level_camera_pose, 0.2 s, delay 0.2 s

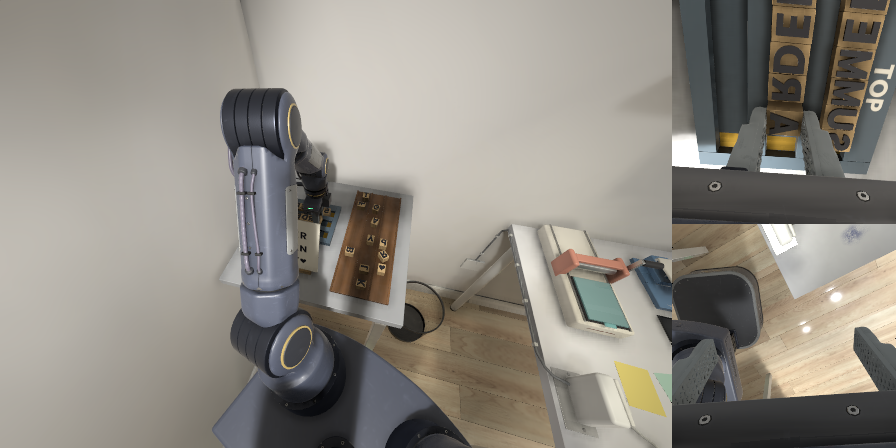R 530 249 -60, 0 100 0, 81 0 -59, 110. L -62 641 529, 0 100 0, 25 0 97, 27. Base. Head 36 52. Camera 1483, 0 79 62, 100 0 0
R633562235500600500581500441110 L485660382500600500525500597027 B500500500 E500500

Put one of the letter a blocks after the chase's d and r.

L484662382500600500525500597022 E499500
